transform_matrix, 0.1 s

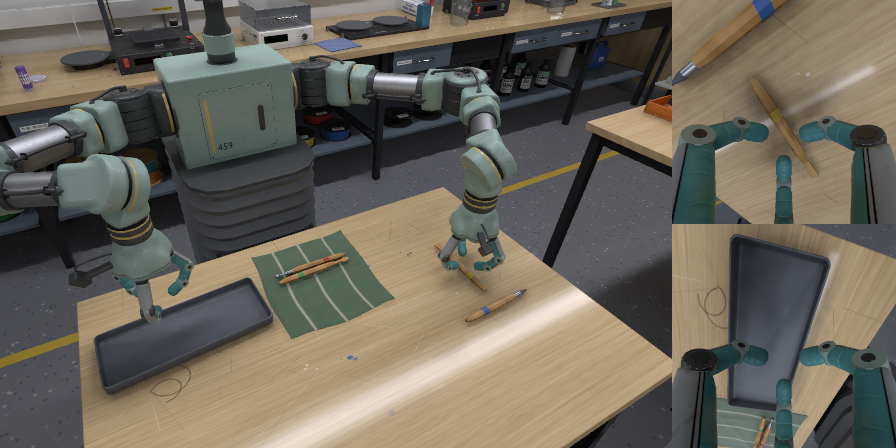R 430 -268 76, 0 0 -100, -97 26 0, 37, tips 0 -27 133, 23 13 133, -23 13 133. L 558 311 17, 1 0 -100, 0 -100 0, 38, tips 0 27 133, 23 -13 133, -23 -14 133. Base. Camera 1013 -231 628, -70 37 -61, 47 88 0
right matrix: -0.255 -0.967 -0.001 0.430 -0.967 0.255 0.005 -0.268 -0.004 0.002 -1.000 0.076; gripper: 0.037; thumb: 0.000 -0.027 0.133; index: 0.023 0.013 0.133; middle: -0.023 0.013 0.133
left matrix: 1.000 -0.001 0.005 0.558 -0.001 -1.000 0.003 0.311 0.005 -0.003 -1.000 0.017; gripper: 0.038; thumb: 0.000 0.027 0.133; index: 0.023 -0.013 0.133; middle: -0.023 -0.014 0.133
base: 0.000 0.000 0.000

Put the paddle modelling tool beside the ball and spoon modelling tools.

right matrix: -0.255 -0.967 -0.001 0.430 -0.967 0.255 0.004 -0.268 -0.004 0.002 -1.000 0.076
left matrix: 1.000 -0.001 0.005 0.558 -0.001 -1.000 0.003 0.311 0.005 -0.003 -1.000 0.012; middle: -0.023 -0.013 0.133
